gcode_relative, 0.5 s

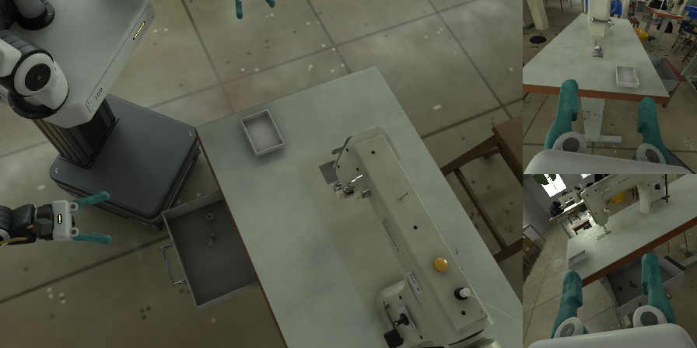R 328 -375 957, 85 50 -16, 48 -86 -14, 72. L 395 263 929, 68 -70 -21, -73 -67 -13, 72. Camera 672 -521 1850, -9 37 -93, 93 37 5

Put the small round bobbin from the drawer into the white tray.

T1 G91 G1 X0.0 Y0.1 Z-1.3
T2 G91 G1 X-0.3 Y0.0 Z-1.5
